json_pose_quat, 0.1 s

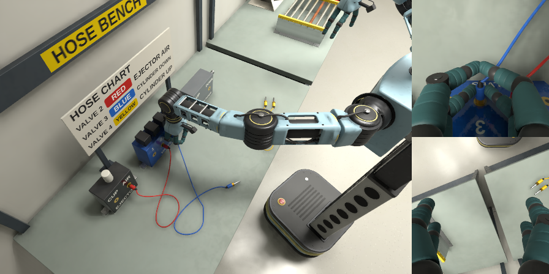R 402 -179 316, 0 0 -100, 0 100 0, 112, tips 19 -66 131, 19 66 131, -19 66 131, -19 -66 131. L 512 566 66, -2 -1 -100, -34 94 0, 0, tips 19 4 129, 19 -5 130, -19 -11 131, -19 12 131. Base. Camera 0 843 913, 44 -36 -82, -63 -78 1
{"right": {"position": [0.402, -0.179, 0.316], "rotation": [0.000, 0.000, 1.000, 0.001], "gripper": 0.112, "thumb": [0.019, -0.066, 0.131], "index": [0.019, 0.066, 0.131], "middle": [-0.019, 0.066, 0.131], "ring": [-0.019, -0.066, 0.131]}, "left": {"position": [0.512, 0.566, 0.066], "rotation": [0.008, 0.174, -0.985, 0.002], "gripper": 0.000, "thumb": [0.019, 0.004, 0.129], "index": [0.019, -0.005, 0.130], "middle": [-0.019, -0.011, 0.131], "ring": [-0.019, 0.012, 0.131]}, "base": [0.000, 0.000, 0.000]}

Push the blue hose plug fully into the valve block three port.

{"right": {"position": [0.404, -0.178, 0.315], "rotation": [-0.001, 0.000, 1.000, -0.001]}, "left": {"position": [0.519, 0.568, 0.066], "rotation": [0.003, 0.174, -0.985, 0.001], "thumb": [0.019, -0.017, 0.115], "index": [0.019, 0.029, 0.103], "middle": [-0.019, 0.027, 0.103], "ring": [-0.019, -0.026, 0.104]}}
